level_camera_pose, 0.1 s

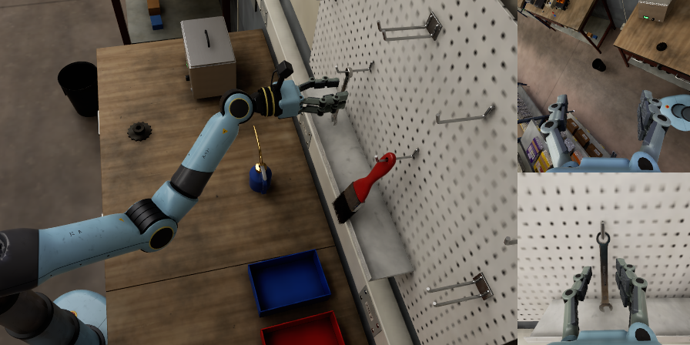R 202 712 672, 98 0 22, 22 -2 -98, 42. L -948 529 842, 12 77 63, 64 42 -64, 104. Camera 1344, 3 84 54, 100 -4 0
R550678418598500522522498402042 L263632460512577563564542436104

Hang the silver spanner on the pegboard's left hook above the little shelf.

R544678417598501522522498402042
